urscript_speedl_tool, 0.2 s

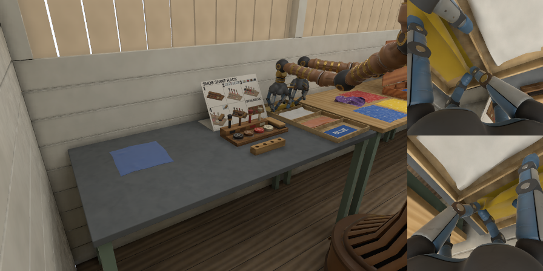R 653 597 1816, -3 100 5, -71 -5 70, 0, tips 0 3 175, 123 0 175, 1 22 175, -123 0 175. L 481 596 1705, -3 100 4, 77 5 -63, 0, tips 0 -4 177, 128 0 172, -1 -24 175, -35 0 179. Base. Camera 640, -1 42 91, 100 1 0

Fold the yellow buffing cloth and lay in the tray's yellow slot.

speedl(in_tool([0.005, -0.017, 0.000, 0.00, 0.00, 0.00]), a=5) # right
rq_move(241) # right
set_thumb([0.000, -0.084, 0.028]) # right
set_index([0.061, 0.000, -0.037]) # right
set_middle([-0.003, 0.035, 0.019]) # right
set_ring([-0.035, 0.000, -0.022]) # right
speedl(in_tool([-0.010, 0.023, 0.000, 0.00, 0.00, 0.00]), a=5) # left
rq_move(210) # left
set_thumb([0.000, 0.239, 0.006]) # left
set_index([0.083, 0.000, -0.072]) # left
set_middle([0.006, -0.043, 0.038]) # left
set_ring([-0.552, 0.000, -0.108]) # left
set_base([0.000, 0.000, -0.01])
